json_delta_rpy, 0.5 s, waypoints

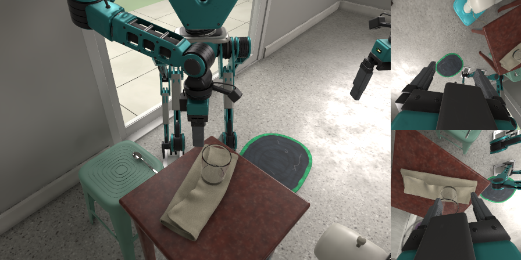R 487 -35 648, 2 3 -100, -99 13 -2, 71. L 506 385 775, 0 0 -100, 0 -100 0, 94. Camera 1019 -74 1146, -73 4 -68, 5 100 0

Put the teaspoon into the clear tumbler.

{"right": {"position": {"x": -60.1, "y": -69.9, "z": -64.6}, "rotation": {"roll": 4.4, "pitch": -0.9, "yaw": -15.7}, "grip": 0.36}, "left": {"position": {"x": 0.0, "y": -0.4, "z": 0.2}, "rotation": {"roll": 0.1, "pitch": 0.0, "yaw": 0.0}}}
